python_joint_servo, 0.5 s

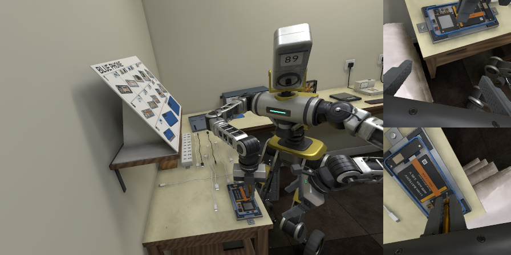R joints 90 -3 -88 69 -91 92 -143, 454 83 59, 1 0 -100, -58 81 0, 9. L joints 45 71 -43 120 96 -65 -27, 410 206 68, 24 -56 -79, -92 -39 0, 110. Torso joints 324. Base. Camera 899 425 612, -51 -75 -41, -77 62 -17
right.servo_j([1.576, -0.059, -1.541, 1.202, -1.583, 1.599, -2.501])
right.gripper.move(0.009)
left.servo_j([0.784, 1.244, -0.757, 2.094, 1.681, -1.138, -0.470])
left.gripper.move(0.110)
torso.move(0.324)
base.move(0.000, 0.000, 0.000)

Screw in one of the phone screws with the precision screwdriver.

right.servo_j([1.559, -0.057, -1.529, 1.205, -1.604, 1.604, -1.436])
right.gripper.move(0.000)
left.servo_j([0.802, 1.250, -0.784, 2.094, 1.684, -1.126, -0.472])
torso.move(0.326)
